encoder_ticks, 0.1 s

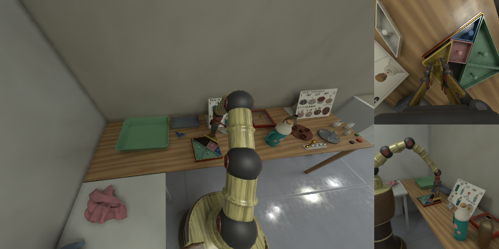R joints 19 45 14 83 1 37 -71, 656 -214 872, 0 0 -100, -78 63 0, 13. Torso joints 290. Base. Camera 57 170 1780, 64 -15 -75, -23 -97 0
2265,2562,2208,2998,2054,2470,1243,13,290,0,0,2048

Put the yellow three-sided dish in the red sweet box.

2266,2565,2209,2995,2054,2468,1242,0,290,0,0,2048
